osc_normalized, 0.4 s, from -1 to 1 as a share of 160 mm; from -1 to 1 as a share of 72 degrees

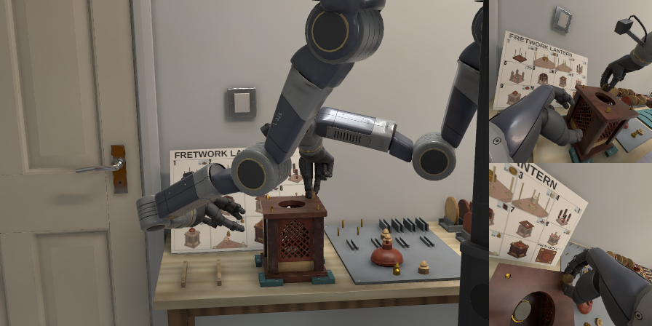R 485 -45 185, 0 0 -100, 58 -81 0, 17, tips 14 30 124, 24 63 125, 6 61 124, -10 43 56, -22 42 51. L 501 165 144, -35 -80 -49, -84 51 -22, 51, tips 15 -14 125, 24 -80 126, 6 -80 126, -10 -40 66, -21 -39 59. Base. Camera -661 887 581, 82 -53 -21, -54 -84 -3

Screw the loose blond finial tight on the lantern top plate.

[-0.012, -0.008, -0.011, 0.000, -0.001, -0.003, 0.96, 0.000, 0.000, 0.000, 0.000, 0.000, 0.000, 0.000, 0.000, 0.000, 0.000, 0.000, 0.000, 0.000, 0.000, 0.000, 0.000, 0.000, 0.000, 0.000, 0.000, 0.000, -0.07, 0.000, 0.000, 0.000, 0.000, 0.000, 0.000, 0.000, 0.000, 0.000, 0.000, 0.000, 0.000, 0.000, 0.000, 0.000, 0.000, 0.000, 0.000]
